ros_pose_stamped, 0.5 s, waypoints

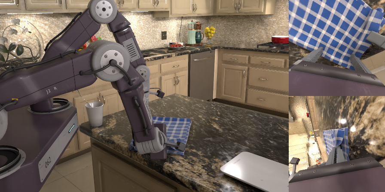R 451 214 36, 20 87 -44, 0 -45 -89, 6. L 365 290 17, 0 0 -100, 6 -100 0, 105. Camera 410 -694 480, -3 96 -28, 100 2 -3
right_pose: {position: {x: 0.4508, y: 0.2141, z: 0.0359}, orientation: {x: -0.847, y: 0.053, z: -0.086, w: 0.522}}
right_gripper: {position: 0.0056}
left_pose: {position: {x: 0.3650, y: 0.2903, z: 0.0167}, orientation: {x: 1.000, y: 0.028, z: -0.001, w: 0.000}}
left_gripper: {position: 0.1049}

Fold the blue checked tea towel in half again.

right_pose: {position: {x: 0.4727, y: 0.2149, z: 0.0360}, orientation: {x: -0.846, y: 0.066, z: -0.076, w: 0.524}}
right_gripper: {position: 0.0078}
left_pose: {position: {x: 0.3643, y: 0.2903, z: 0.0146}, orientation: {x: 1.000, y: 0.028, z: -0.001, w: 0.001}}
left_gripper: {position: 0.1050}
